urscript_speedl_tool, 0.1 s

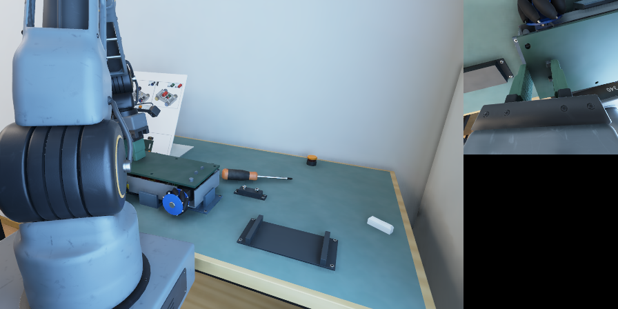R -250 277 708, 15 99 -5, 92 -15 -37, 32. Base. Camera 362, 1 35 94, 100 -3 0

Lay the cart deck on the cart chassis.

speedl(in_tool([0.000, -0.001, 0.006, 0.00, 0.00, 0.00]), a=5)
rq_move(255)
set_base([0.000, 0.000, 0.00])
